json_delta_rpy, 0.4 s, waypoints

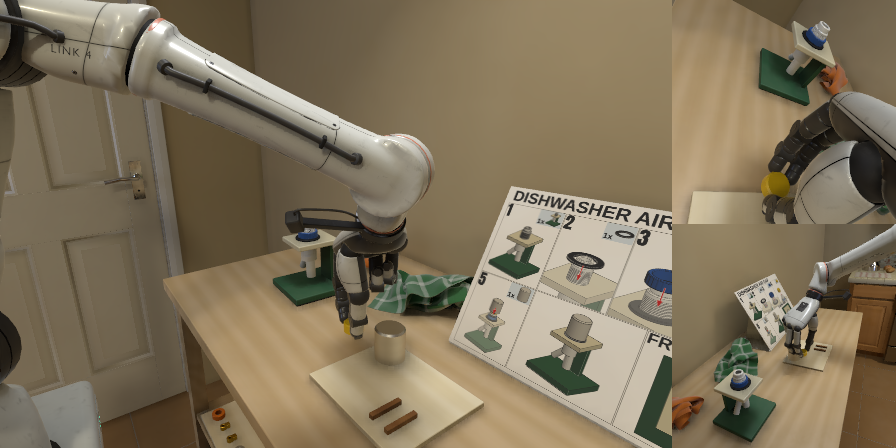R 561 -69 81, -1 0 -100, 43 90 0, 23, tips 22 44 176, 34 89 178, 8 87 178, -14 58 85, -30 58 77. Camera 220 -552 418, 52 81 -29, 84 -55 -2

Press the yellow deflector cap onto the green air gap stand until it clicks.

{"arm": {"position": {"x": 21.5, "y": 69.4, "z": 64.9}, "rotation": {"roll": 0.2, "pitch": 0.1, "yaw": -6.2}, "grip": 0.06, "thumb": {"thumb_x": 2.9, "thumb_y": 31.7, "thumb_z": -10.9}, "index": {"index_x": -2.6, "index_y": -16.0, "index_z": -5.1}, "middle": {"middle_x": -0.2, "middle_y": -15.4, "middle_z": -6.4}, "ring": {"ring_x": 0.1, "ring_y": 1.3, "ring_z": -4.9}, "little": {"little_x": -0.5, "little_y": 1.5, "little_z": -4.5}}}
